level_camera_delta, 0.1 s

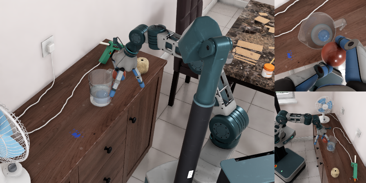R -25 946 1255, -35 93 14, 93 36 -7, 76, tips 0 31 140, 65 0 163, 0 126 136, -125 0 136. Camera 1930, 5 63 77, 100 -8 0

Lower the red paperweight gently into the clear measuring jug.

R453495509500502501504t500496503i483500500m500500500r500500500
